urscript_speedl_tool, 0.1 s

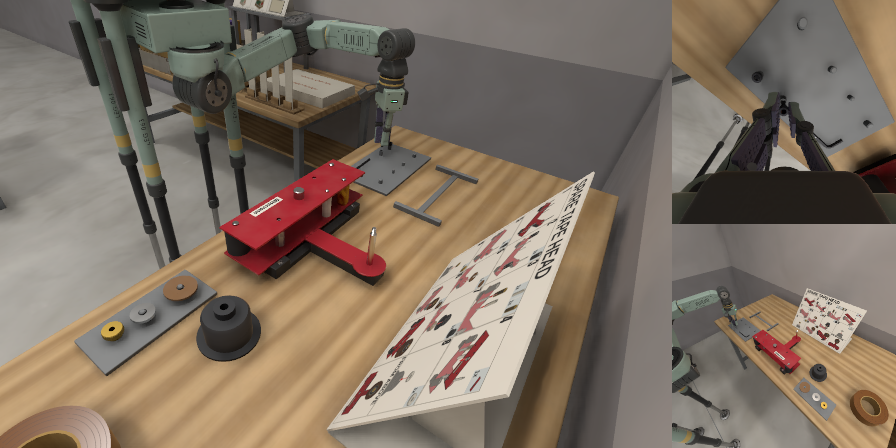R 158 460 1004, 0 100 0, 20 0 -98, 11. Base. Camera 522, 3 61 79, 100 -5 0

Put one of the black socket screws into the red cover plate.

speedl(in_tool([-0.009, 0.006, -0.139, 0.00, 0.00, 0.00]), a=5)
rq_move(255)
set_base([0.000, 0.000, 0.00])
